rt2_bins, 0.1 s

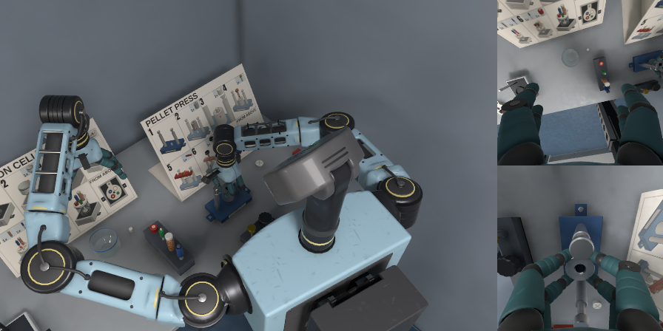R 502 -22 86, 0 0 -100, 96 27 0, 14, tips 20 -14 129, 19 16 130, -19 14 129, -19 -15 129. L 488 334 361, 0 0 -100, 0 -100 0, 112, tips 19 66 131, 19 -66 131, -19 -66 131, -19 66 131. Base. Camera -253 312 1165, 57 -31 -76, -48 -88 0

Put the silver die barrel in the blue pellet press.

0 129 128 126 128 128 127 254 128 128 128 128 128 128 128 128 128 128 128 128 128 128 128 128 128 128 0 128 128 128 128 128 128 128 128 128 128 128 128 128 128 128
